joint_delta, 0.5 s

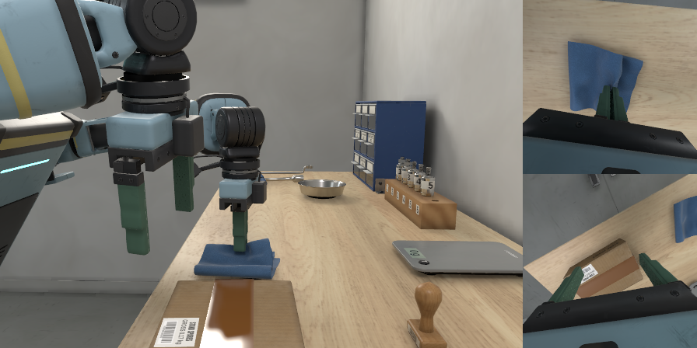R joints 145 60 -92 93 -68 102 -129, 501 -348 162, 0 18 -98, 23 96 17, 100. L joints 131 3 -95 68 101 -90 55, 563 -22 39, 1 1 -100, 16 99 1, 3. Torso joints 354. Camera 617 -847 286, -2 99 -15, 100 2 1

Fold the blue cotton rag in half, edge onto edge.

R500499500499500500500500 L486521480521493525497501
